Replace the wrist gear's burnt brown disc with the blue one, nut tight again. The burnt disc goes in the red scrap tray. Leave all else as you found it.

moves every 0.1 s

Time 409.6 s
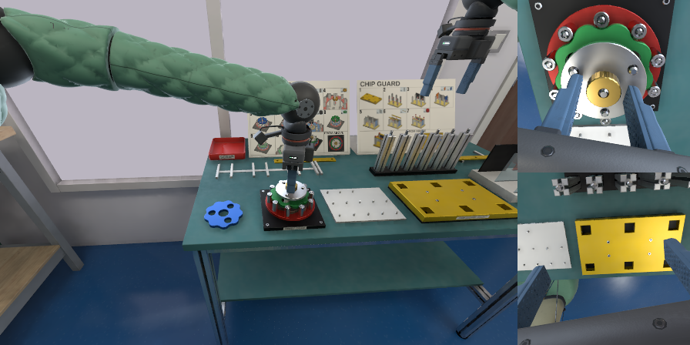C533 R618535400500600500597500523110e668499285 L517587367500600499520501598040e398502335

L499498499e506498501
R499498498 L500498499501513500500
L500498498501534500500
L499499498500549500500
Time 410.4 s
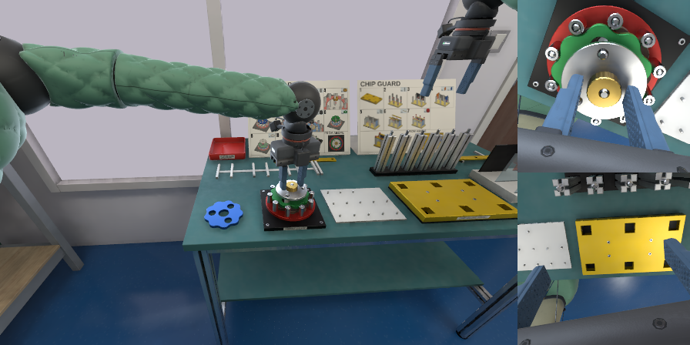C533 R618536400500600500597500523110e668499285 L517587367500600499597500522040e395514338

L499499499500554500500
L499498499500555500500e501521507
L499499499501555500500
L500498499501555500500
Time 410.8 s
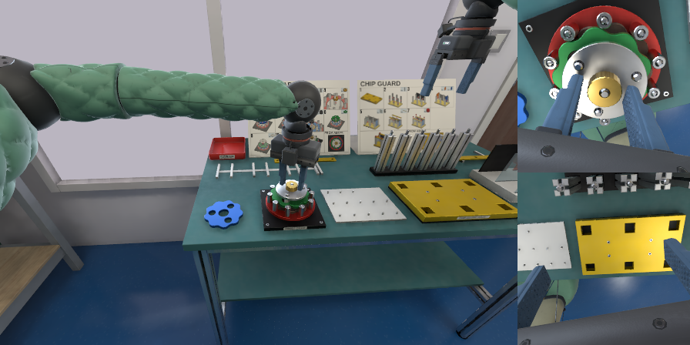C533 R618535400500600500597500523110e668499285 L517587367500600500583500444040e394521341

L500499498500555500500e502519506
L499499499500554500500
L499499499500555501500
L500499499500554501500e503516505
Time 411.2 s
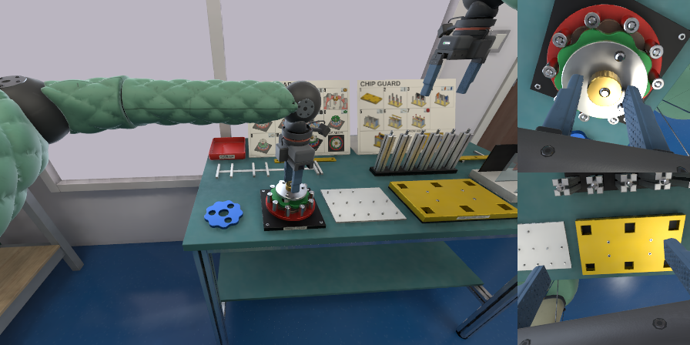C533 R618535400500600500597500523110e668499285 L517587367499600500517500401040e393529342

L500499499501555500500
L499498499501555500500
L499498498500554500500e503515504
L500499499500554500500
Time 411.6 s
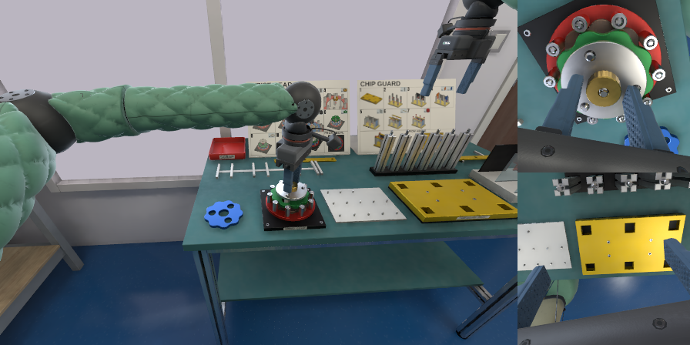C533 R618535400500600500597500523110e668499285 L517587367500600500439500421040e393535343

L500499499500555500500e504515504
L499499499500554500500
L499499499500554500500e504512503
L499499499501554500500
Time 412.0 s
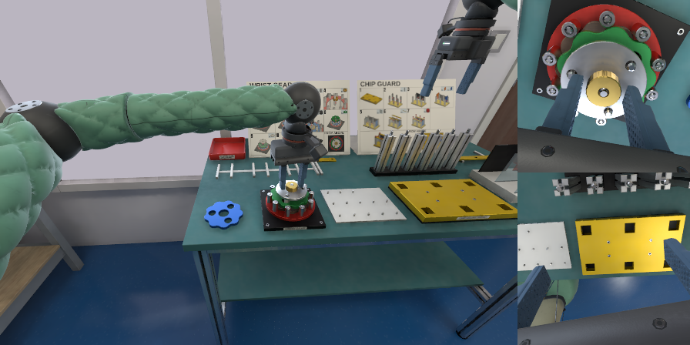C533 R618536400500600500597500523110e668499285 L517587367500600500400500490040e393539344

L500498498501555500500
L499498498500555500500e505512503
L499499499500554500500
L499499499500554500500
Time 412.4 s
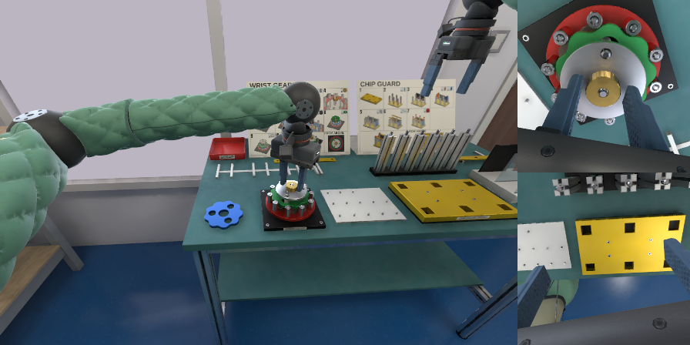C533 R618536400500600500597500523110e668499285 L517587367500600500425500566040e393544345

L500499499500555500500e503510502
L500499499500542500500
L499498499500520500500
hold
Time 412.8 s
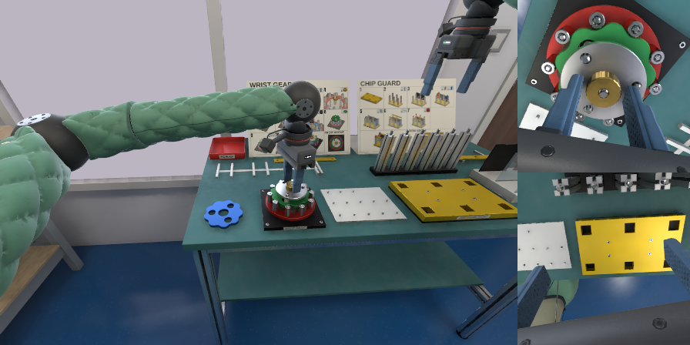C533 R618535400500600500597500523110e668499285 L517587367500600500465500594040e393546345

hold
hold
L500499499500500500479
hold
hold
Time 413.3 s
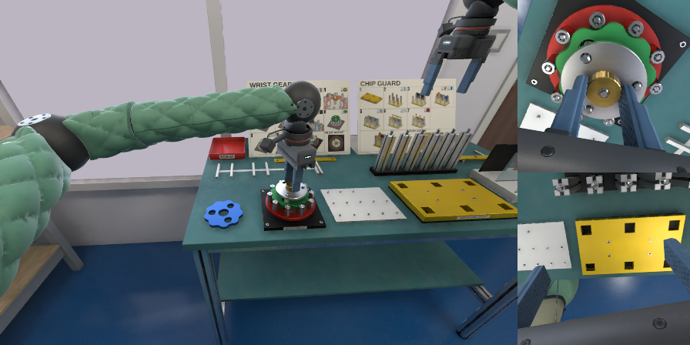C533 R618535400500600500597500523110e668499285 L517587367500600499465501594032e394546345

L499498499
L499498499501487500500
L499498499501466500500
L499498499500451500500e501494500
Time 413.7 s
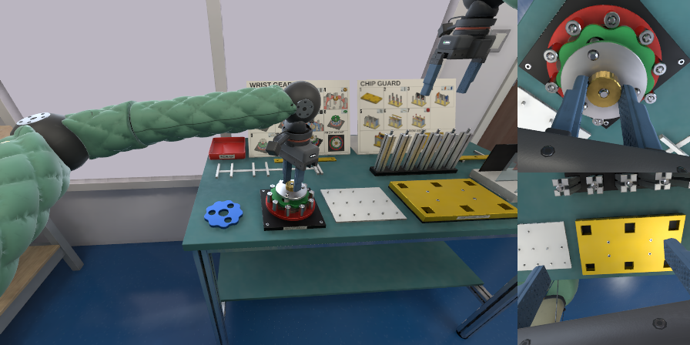C533 R618535400500600500597500523110e668499285 L517587367500600500437500578031e393545345

L499498499500445500500
L499498499500445500500
L499498499500446500500e503493500
L499498499500445500500
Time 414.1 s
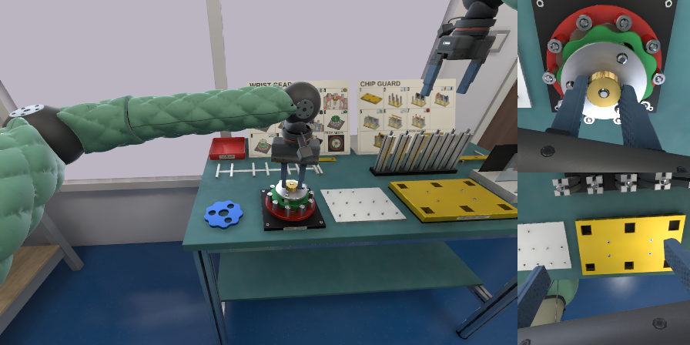C533 R618535400500600500597500523110e668499285 L517587367500600500400500506031e393541345

L499498499500446500500
L499498499500446500500e504491500
L499498499500445500500
L499498499500445500500e503489499
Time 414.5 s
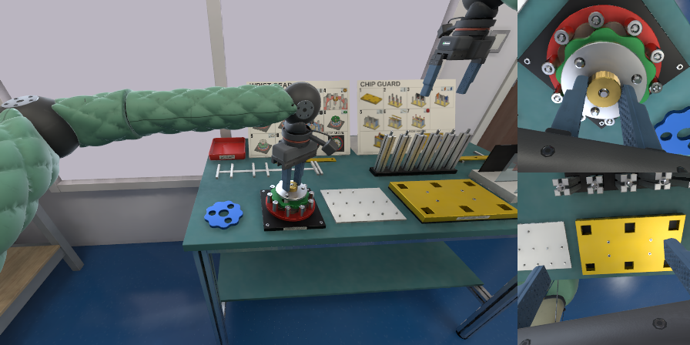C533 R618536400500600500597500523110e668499285 L517587367500600500427500432031e393537344

L499498499500446500500
L499498499500444500500
L499498499500445500500e506490500
L499498499500445500500
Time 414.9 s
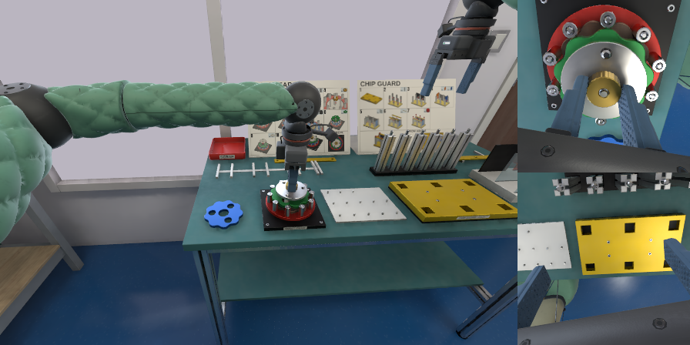C533 R618535400500600500597500523110e668499285 L517587367500600500500500400031e393532343

L499498499500445500500e505488499
L499498499500446500500
L499498499500445500500e506485498
L499498499500445500500
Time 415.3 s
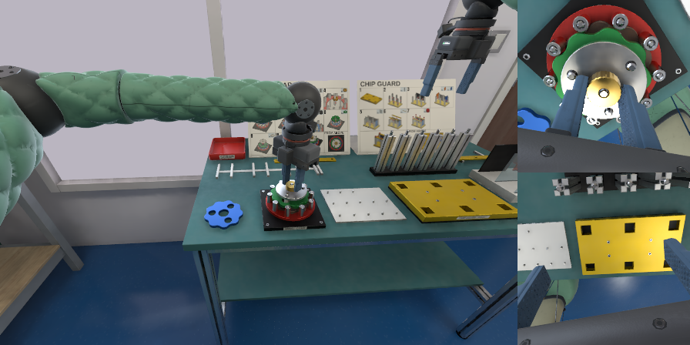C533 R618535400500600500597500523110e668499285 L517587367500600500573500432031e393525342

L499498499500446500500
L499498499500446500500e506487498
L499498499500445500500
L499498499500445500500e507484497
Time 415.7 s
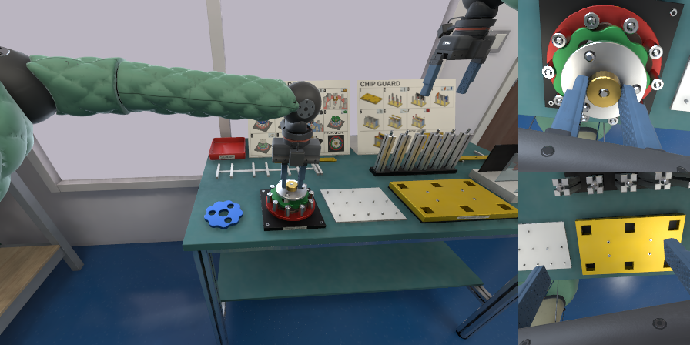C533 R618535400500600500597500523110e668499285 L517587366500600500600500506031e394518340

L499498499500445500500
L499498499500445500500e507483496
L499498499500445500500
L499498499500446500500e509481495
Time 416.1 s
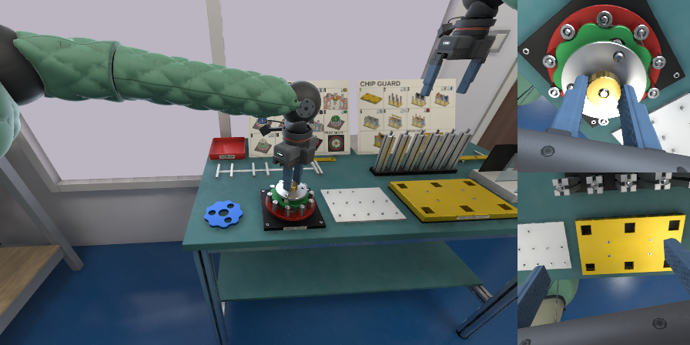C533 R618535400500600500597500523110e668499285 L517587367500600499563500578031e396510337

L499498499500446500500
L499498499500458500510
L499498499500480500509
hold
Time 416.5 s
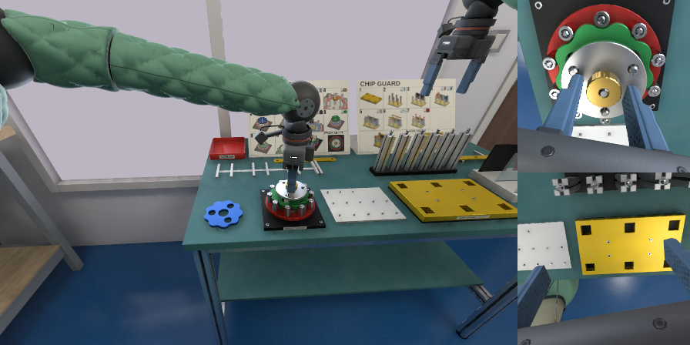C533 R618535400500600500597500523110e668499285 L517587367501600499519501598040e397503335

hold
L499498499501512500500e504506504
L500498499501534500500
L500499498500549500500e499523510
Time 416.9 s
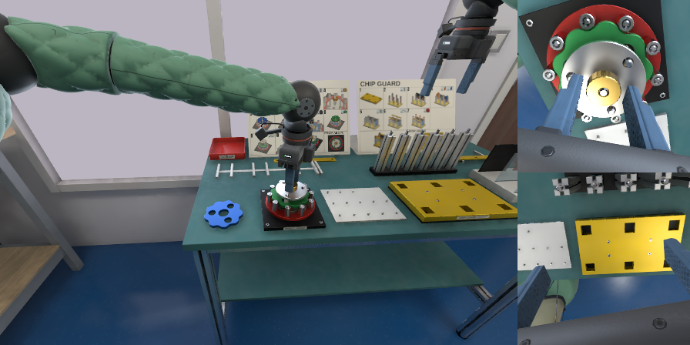C533 R618535400500600500597500523110e668499285 L517587367501600500550500587040e397505336

L499500499500554500500
L499499499500555500500
L499499499500554501500e500523509
L499498499500554500500
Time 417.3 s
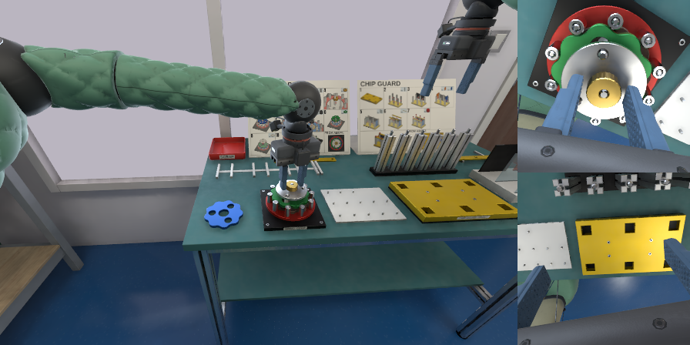C533 R618535400500600500597500523110e668499285 L517587366500600499597500523040e395515339

L500498499501554500500
L499499499501555500500e502521507
L499499499500555500500
L499499498500555501500e503521507
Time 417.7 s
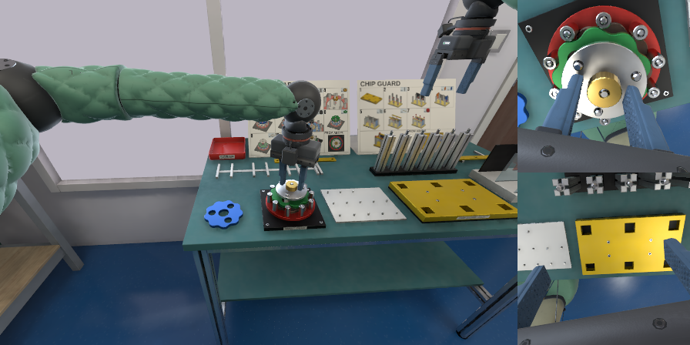C533 R618535400500600500597500523110e668499285 L517587367500600499583500444040e394522341

L500499499500554500500e503518506
L500499499500554500500
L499499499500554500500
L499499498500555500500e504517505
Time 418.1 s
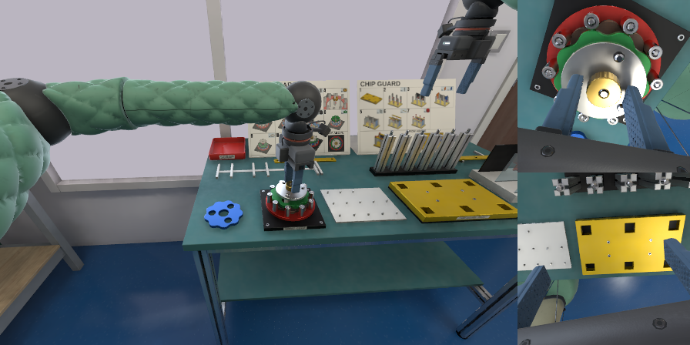C533 R618535400500600500597500523110e668499285 L517587367500600499516500401040e393530343

L499499499501555500500
L499498499501554500500e504514504
L499499499500554500500
L500499499500555500500e504515504
